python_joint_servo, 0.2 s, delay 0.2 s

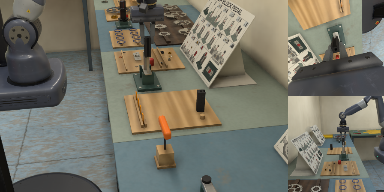R joints 2 26 90 0 63 87, 482 -13 1034, 0 0 -100, -100 -1 0, 22. Torso joints 540. Base. Camera 295 -1205 1456, 13 87 -47, 99 -15 -2
arm.servo_j([0.033, 0.459, 1.575, 0.001, 1.108, 1.526])
arm.gripper.move(0.022)
torso.move(0.540)
base.move(0.000, 0.000, 0.000)

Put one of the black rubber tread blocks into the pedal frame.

arm.servo_j([0.032, 0.467, 1.577, 0.002, 1.099, 1.527])
arm.gripper.move(0.017)
